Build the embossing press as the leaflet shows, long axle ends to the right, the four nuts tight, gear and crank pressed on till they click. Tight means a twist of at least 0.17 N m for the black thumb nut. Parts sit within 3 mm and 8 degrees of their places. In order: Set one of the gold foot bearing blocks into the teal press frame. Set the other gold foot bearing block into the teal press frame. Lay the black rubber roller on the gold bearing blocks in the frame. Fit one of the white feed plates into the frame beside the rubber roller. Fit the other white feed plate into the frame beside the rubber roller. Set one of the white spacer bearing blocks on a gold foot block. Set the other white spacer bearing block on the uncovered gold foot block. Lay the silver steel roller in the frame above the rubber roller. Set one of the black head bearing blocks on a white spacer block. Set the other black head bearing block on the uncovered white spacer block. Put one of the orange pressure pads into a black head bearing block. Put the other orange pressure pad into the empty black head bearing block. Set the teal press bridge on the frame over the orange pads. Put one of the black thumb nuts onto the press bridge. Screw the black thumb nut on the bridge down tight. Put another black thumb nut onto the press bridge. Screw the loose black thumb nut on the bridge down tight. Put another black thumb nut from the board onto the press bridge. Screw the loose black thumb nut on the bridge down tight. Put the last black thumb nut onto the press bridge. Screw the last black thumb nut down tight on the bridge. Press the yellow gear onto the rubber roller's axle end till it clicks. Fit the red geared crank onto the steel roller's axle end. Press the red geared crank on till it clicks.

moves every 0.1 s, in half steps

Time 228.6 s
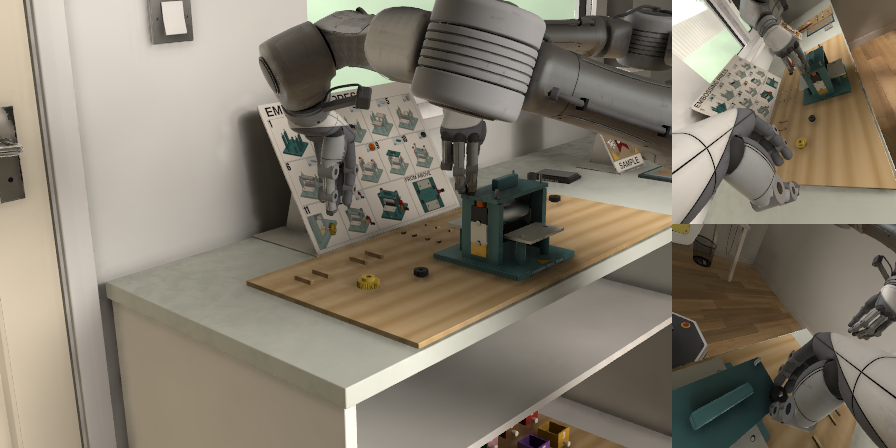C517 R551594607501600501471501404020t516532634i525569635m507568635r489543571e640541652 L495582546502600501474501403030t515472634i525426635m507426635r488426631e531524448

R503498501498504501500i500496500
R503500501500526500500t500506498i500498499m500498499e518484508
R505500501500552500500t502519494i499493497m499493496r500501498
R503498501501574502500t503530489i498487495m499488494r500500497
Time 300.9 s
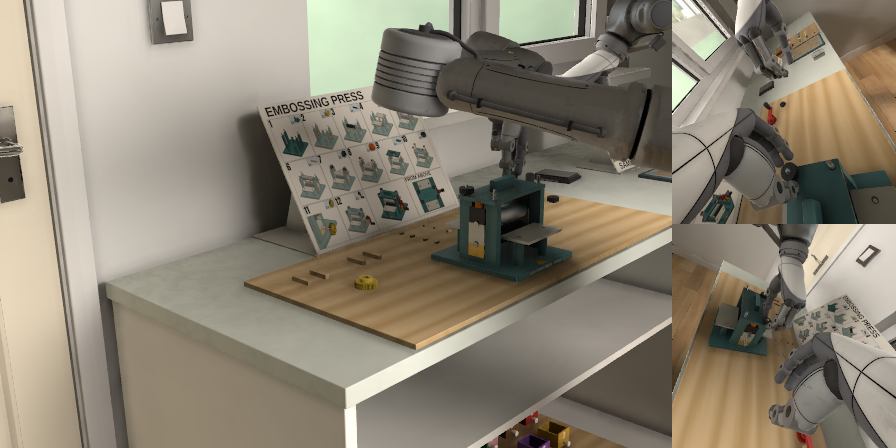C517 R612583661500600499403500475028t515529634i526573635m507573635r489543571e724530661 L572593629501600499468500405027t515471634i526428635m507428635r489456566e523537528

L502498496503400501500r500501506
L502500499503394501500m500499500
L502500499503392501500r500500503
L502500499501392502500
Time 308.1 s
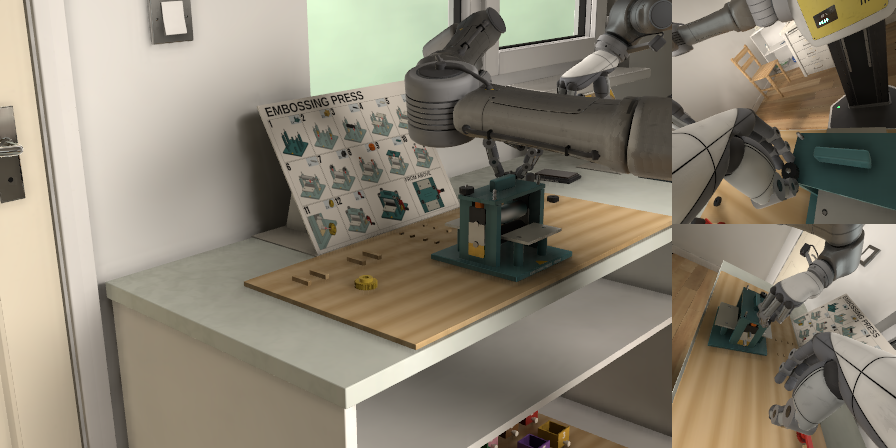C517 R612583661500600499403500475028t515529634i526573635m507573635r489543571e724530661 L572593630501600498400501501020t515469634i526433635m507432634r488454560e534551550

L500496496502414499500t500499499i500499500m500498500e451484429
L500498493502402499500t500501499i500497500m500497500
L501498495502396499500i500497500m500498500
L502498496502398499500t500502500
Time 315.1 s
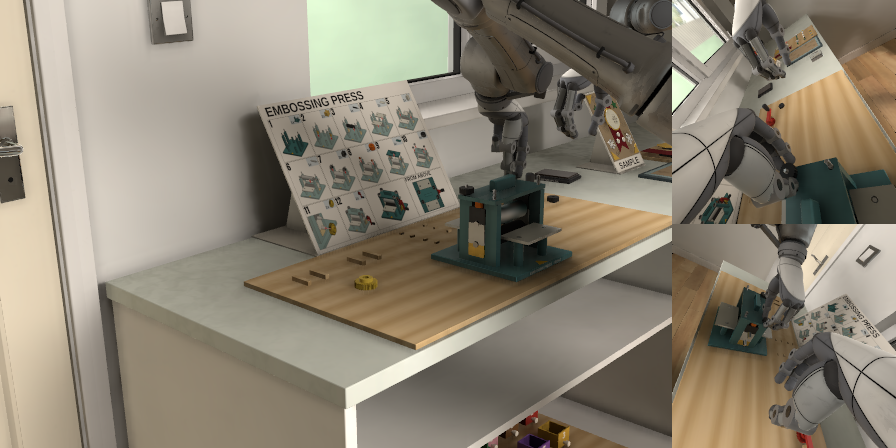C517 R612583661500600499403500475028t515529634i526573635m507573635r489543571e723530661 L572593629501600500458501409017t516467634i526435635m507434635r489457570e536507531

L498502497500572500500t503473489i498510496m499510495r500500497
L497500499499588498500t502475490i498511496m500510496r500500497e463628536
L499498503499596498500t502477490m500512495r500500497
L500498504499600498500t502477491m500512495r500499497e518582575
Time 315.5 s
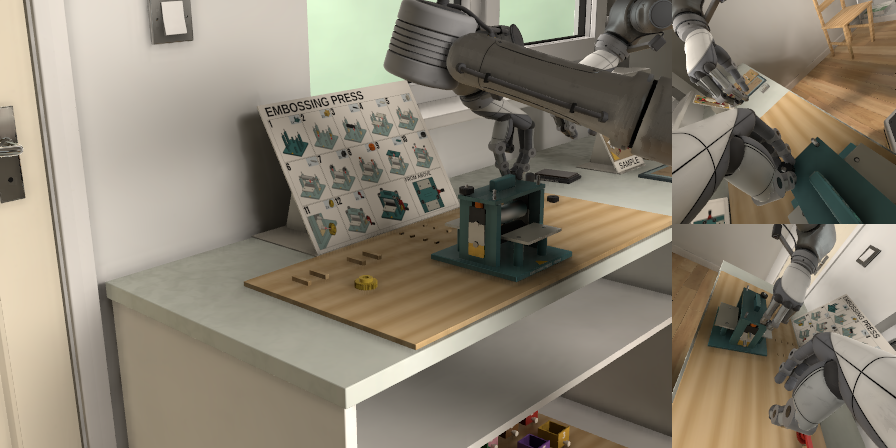C517 R612583661501600499403500475028t515529634i526573635m507573635r489543571e723530661 L572594629501600500412500453008t517460632i525437634m506436634r489457566e528531536

L503500501499600498500t502477491i498512496m500511496r500499497
L504500500499600498500t502480492i498511496m500509496r500499497
L505500497500600500500t502481493i498511497m500508497r500499497e565532596
L505500497498598501500t501484494i498510497m500507497
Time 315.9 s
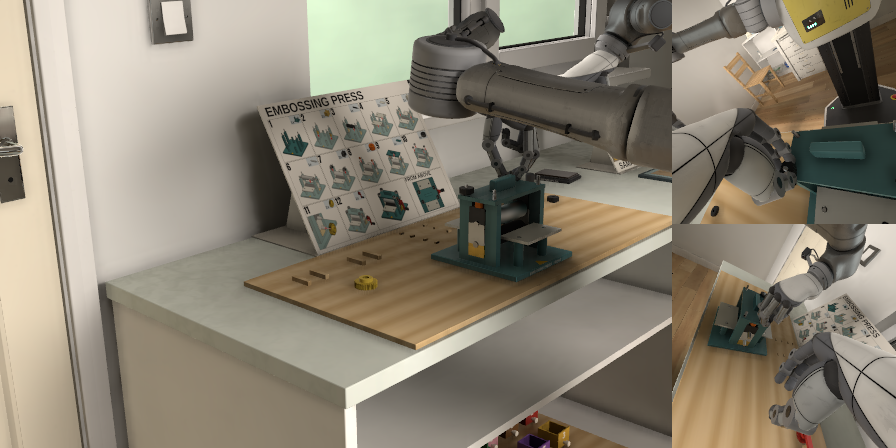C517 R612583661501600499403500475028t515529634i526573635m507573635r489543571e724530661 L572594630502600499403502525007t517461633i526437635m506438634r489455562e538541553

L505500497499586503500t501485496i498508498m500505498r500499498
L506500494499568503500t501486496r500498499e556508556
L502500492498540501500t501489497i498507498m501502499e536504534
L501500495498516501500t501490497i499506498m501502499
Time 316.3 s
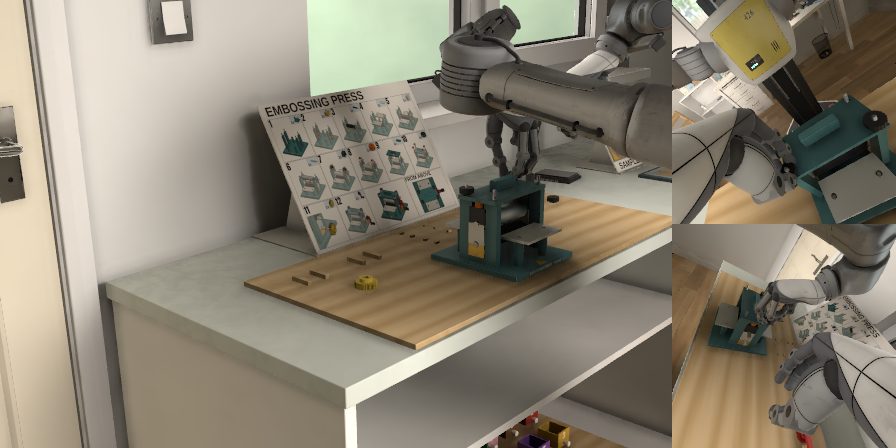C517 R612583661500600499403500475028t515529634i526573635m507573635r489543571e723530661 L573594630501600498426502568008t516462634i525438635m506439634r489453560e548543564

Lt501491498i499503499m501501500
L502500496t500493498
Lt500493499m500501500r500501500
Lt500494499i500502500r500501501
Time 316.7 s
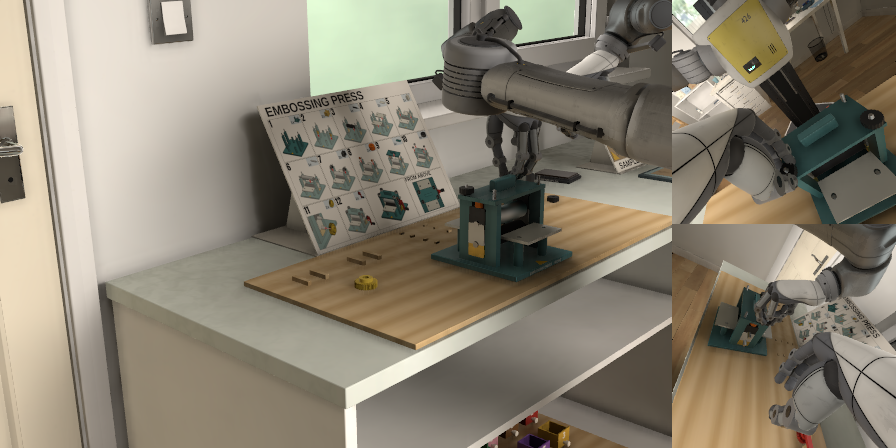C517 R612583661500600499403500475028t515529634i526573635m507573635r489543571e723530661 L573594630500600498427502569009t516463634i525438635m507438634r489453560e549543564

Lr500501502
Lt500495499r500501503
Lr500501503
Lt500496499m500501500r500501503
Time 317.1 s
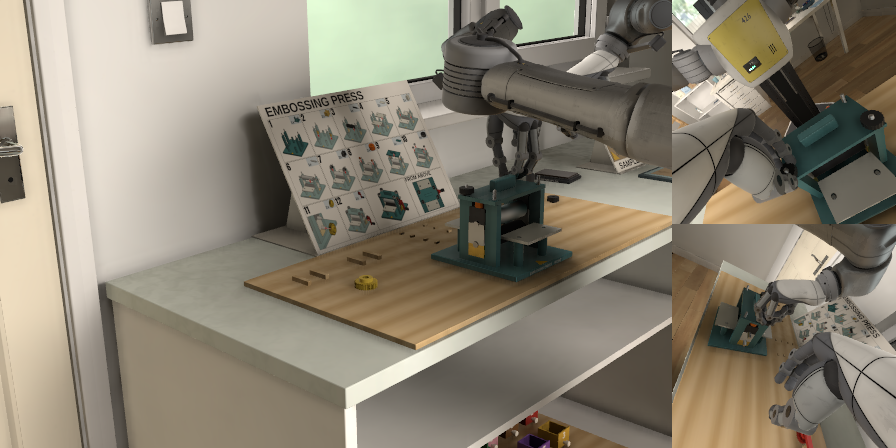C517 R612583661500600499403500475028t515529634i526573635m507573635r489543571e723530661 L573594630500600498427502569010t516464635i526438635m506438635r489455563e549543564

Li499500500m501500500r500501503
Lt500496499i499501500r500501503
Li499500500m501500500r500501503
Lt501496499
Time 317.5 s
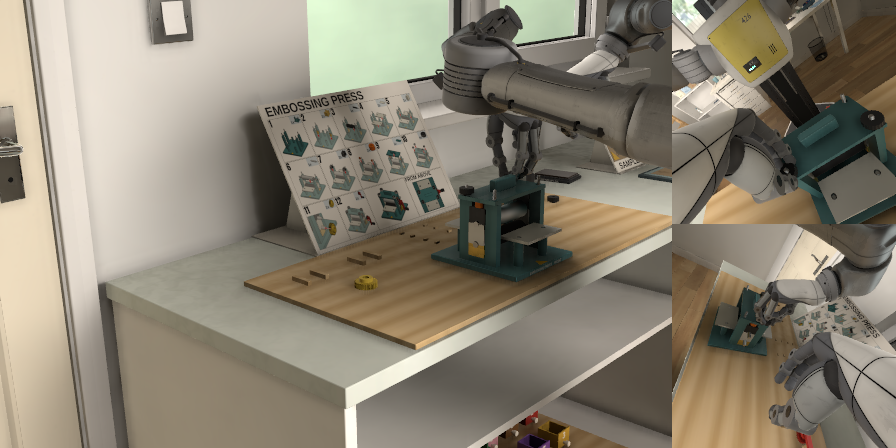C517 R612583661500600499403500475028t515529634i526573635m507573635r489543571e723530661 L573593630500600498427502569011t516464635i525437636m507437635r489456566e549543564

Lt500497499i500502499m500501500r500500502
Li500500499m500501500
Li500502499r500500502
Li500501500
Lt501494499r501500500
Lt501493498i499504499m500503499r500500498
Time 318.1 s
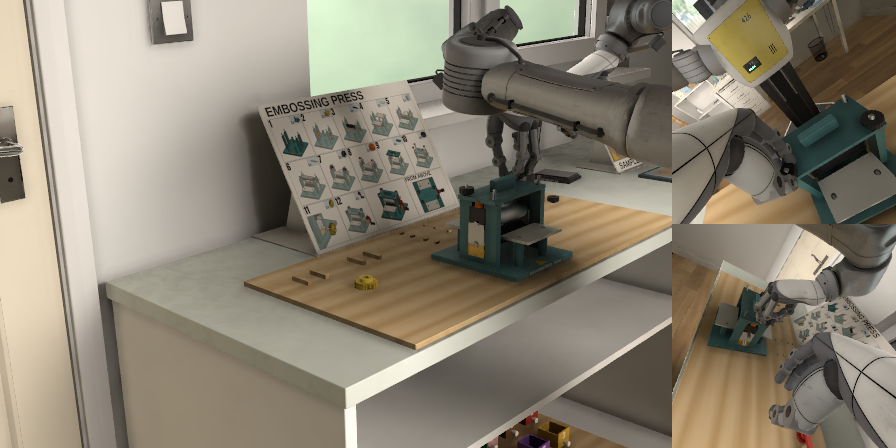C517 R612583661500600499403500475028t515529634i526573635m507573635r489543571e723530661 L573594630500600498427502569012t516465635i526436636m506437635r489456570e549543564

Lt501493499i499504499r500500497
Lt501495499m501502499
hold
R500500500t500498500i500502500m500502500 Lt500497500i499502500m500501500
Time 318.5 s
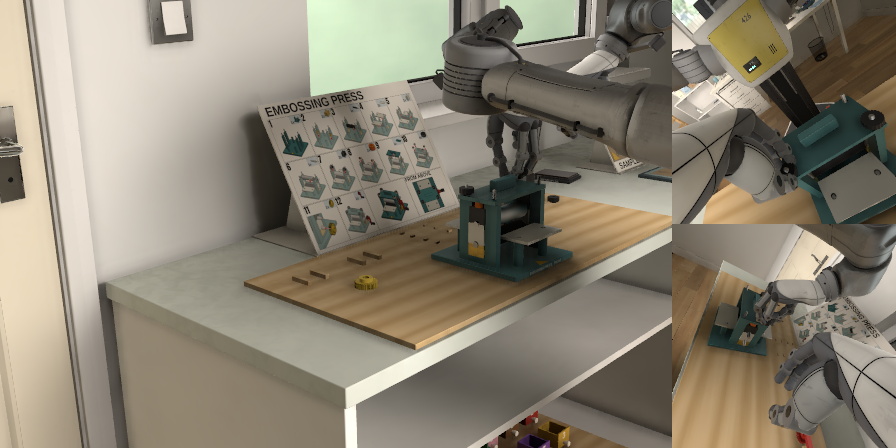C517 R612583661500600499403500475028t515529634i526573635m507573635r489543571e723530661 L573594630500600498427502569010t516464635i526438635m507437635r489456567e549543564

R501512513500488500500t499495500i500505500m500505500 Lt500498500i499500500m500501500r500500501
R501524530500474500500t499494500m500505500 Lt500499500i500499500m500499500
R498534540500466500500 Lt500500499i500498499r500500502
R496538544500464500500 Lt500501499i500497500m500497500
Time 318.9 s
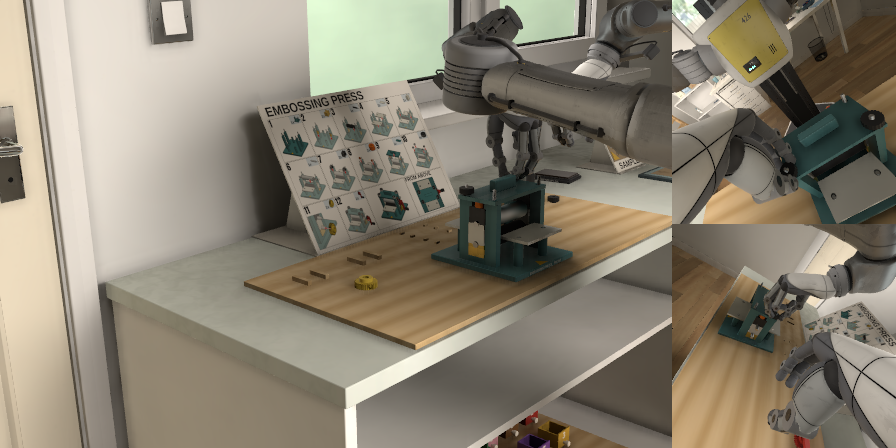C517 R612589668501600499410500456039t514523634i526578635m507578635r489543571e720534663 L573594630500600498427502569014t516466635i526435635m506436635r489456568e549543564

R497540546502462499500 Lt500502499i500497500m500497500
R499538547502462499500 L500498496t500503500i499496500m500495500r500500501
R498538548502462499500e443530517 L500484496t499505500i499494500m501493500r500500502
R494538550502462499500 L497464495
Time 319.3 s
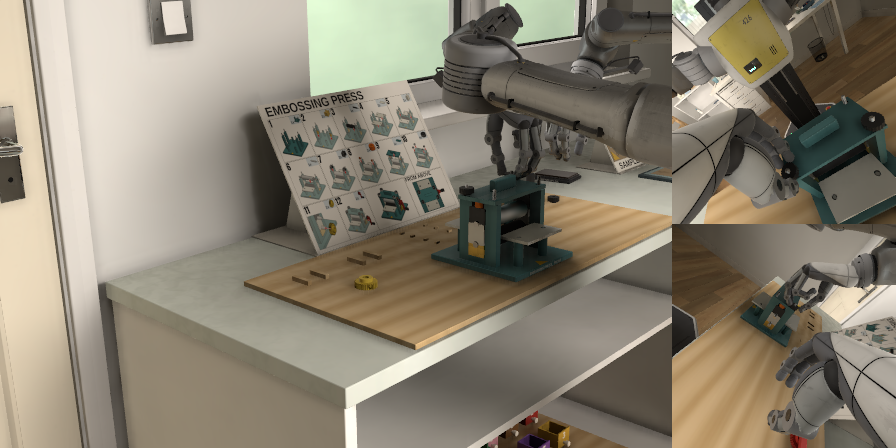C517 R612598679501600499427500432040t514523634i526578635m507578635r489543571e710541667 L573592630500600498427502569025t515470634i525429635m506429635r489456570e549543564

R493540548502462499500 L493444488502492499500
R492540546502464499500 L488436479500482500500e485464479
R493538548502464499500 L477452469500474500500e469470463
R494538550502462499500 L470478460500466500500e453486447
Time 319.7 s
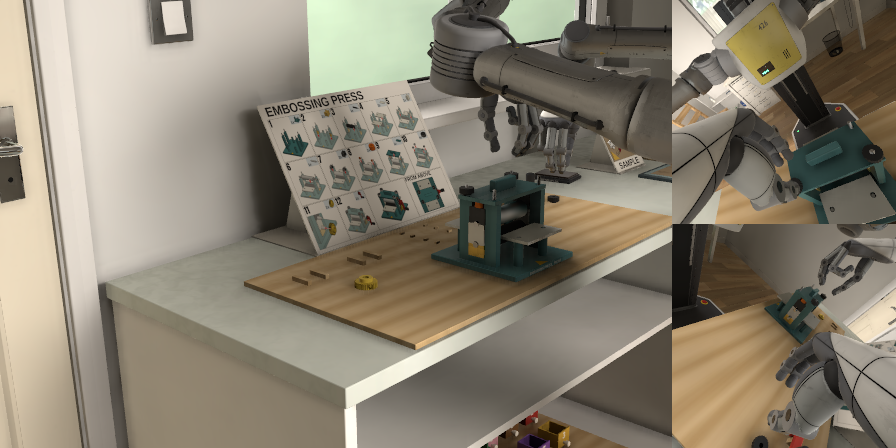C517 R611606689500600499446499416040t514523634i526578635m507578635r489543571e696548669 L570581627500600498420501560029t515472634i525427636m507427635r489456571e544535558

R493542548502462499500 L462494455500462500500r500500501e446496439
R495540547503464498500 L460496456499462498500e450498439
R500532539503468498500 L465496456501462497500
R500522528503474498500 L468496456502460499500
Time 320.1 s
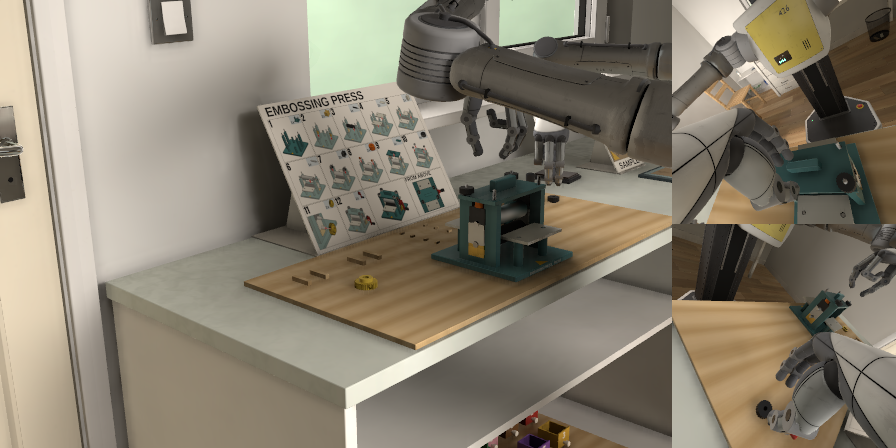C517 R610616700500600499472499404040t514523634i526578635m507578635r489543571e678556669 L561580617500600499405501531029t515472634i525427636m507427635r489456572e532534543

R501510513503486498500 L467496455500462500500
L463496457499462498500
R502498499 L462496459499462498500e472492433
L462498459500462500500
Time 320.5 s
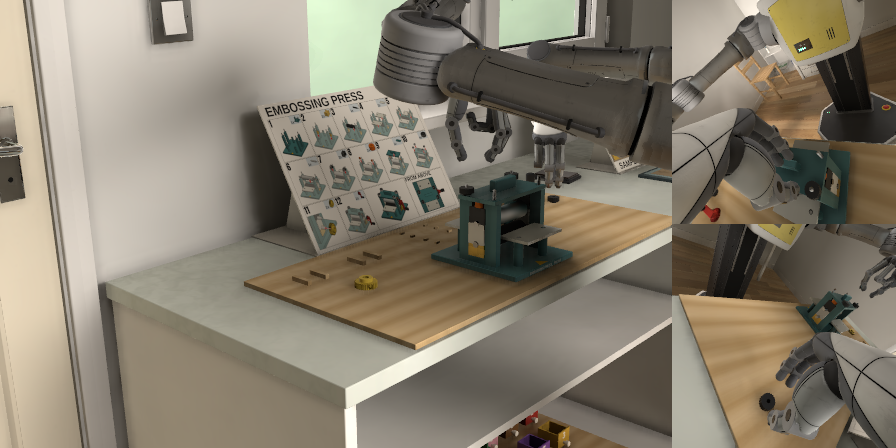C517 R610617702501600500476500403040t514523634i526578635m507578635r489543571e673557668 L553580608501600498400501502029t515472634i525427636m507427635r489456572e524532527

L464498458500462500500
L466500457502462499500
L465500456502462499500
L467498455500462500500e488490428
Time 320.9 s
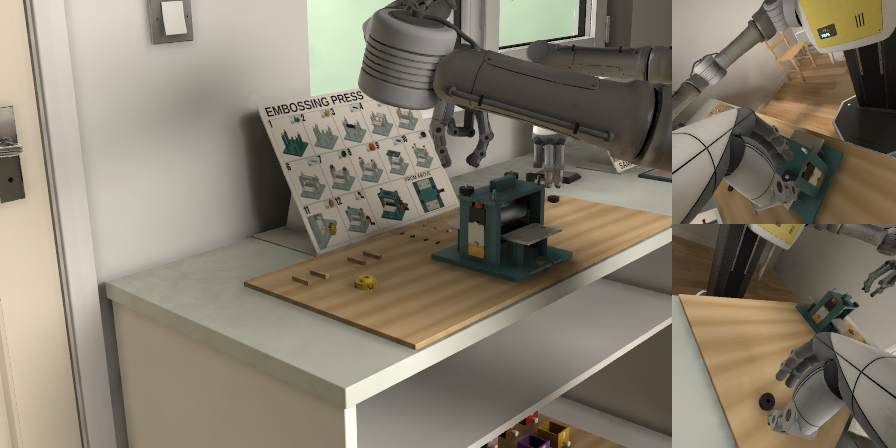C517 R610617702501600500476500403040t514523634i526578635m507578635r489543571e673557668 L544580599501600499404501473029t515472634i525427636m507427635r489456572e519531510

L466496453500462500500e494484430
L466496453500462500500
L465498456500464500500
L467502459500464500500
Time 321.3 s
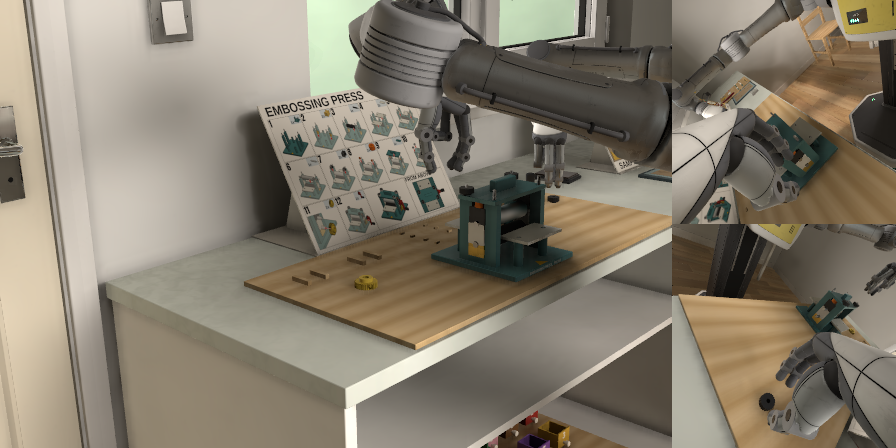C517 R610617702501600500476500403040t514523634i526578635m507578635r489543571e673557668 L537580589501600499416501446029t515472634i525427636m507427635r489456572e518527493

L466502462500462500500
L463498461500462500500
L462498462500462500500
L463500461500462500500e512490445
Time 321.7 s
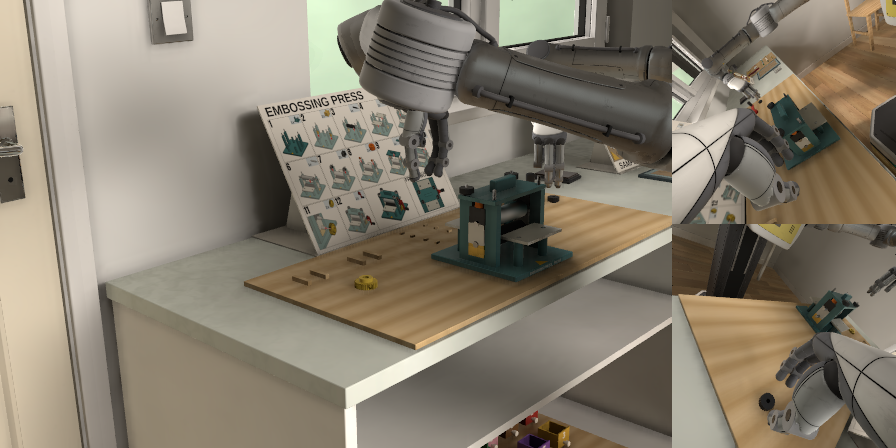C517 R610617702501600500476500403040t514523634i526578635m507578635r489543571e673557668 L528580581502600499435501424029t515472634i525427636m507427635r489456572e519526479

L465498460501462502500
L465498460501462502500
L466498457500462500500
L466498457500464500500
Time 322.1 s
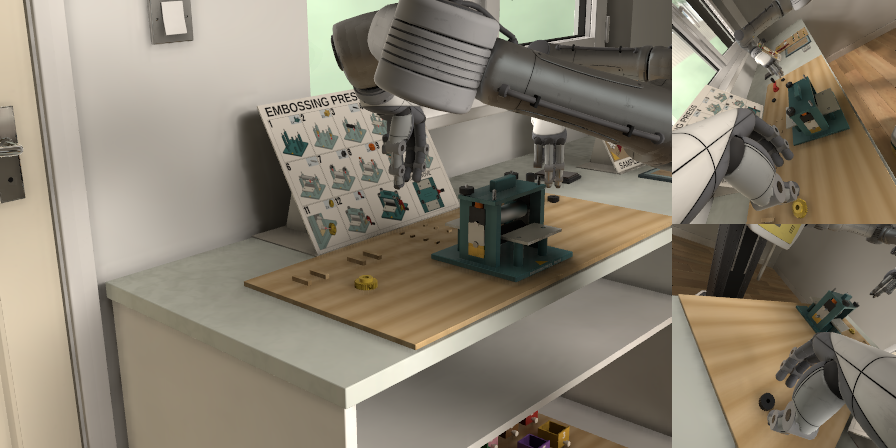C517 R610617702501600500476500403040t514523634i526578635m507578635r489543571e673557668 L521580573502600500456501410029t515472634i525427636m507427635r489456572e523525466

L470504464501470502500
L478510474501476502500
L489508485500486500500
L499502494500494500500
